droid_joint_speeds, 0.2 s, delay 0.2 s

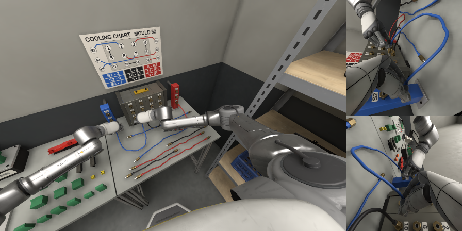R joints 51 36 -78 90 18 -13 -2, 700 20 109, 66 20 -72, -8 98 20, 0, tips 18 41 123, 19 62 124, 7 49 69, -11 46 61. L joints 36 49 -60 99 25 -30 -18, 702 195 81, 65 15 -75, -22 97 0, 1, tips 18 -38 122, 19 -64 122, 7 -46 75, -11 -44 67. Torso joints 873. Base. Camera 133 -24 712, 65 -22 -73, -32 -95 0

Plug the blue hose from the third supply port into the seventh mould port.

[0.00, 0.00, 0.00, 0.00, 0.00, 0.00, 0.00, 1.00, 0.000, 0.000, 0.000, 0.000, 0.000, 0.000, 0.000, 0.000, 0.000, 0.000, 0.000, 0.000, 0.00, 0.00, 0.00, 0.00, 0.00, 0.00, 0.00, 0.89, 0.001, -0.005, 0.000, 0.000, 0.008, 0.002, 0.000, 0.002, 0.006, 0.000, 0.000, 0.000, 0.000, 0.000, 0.000, 0.00]
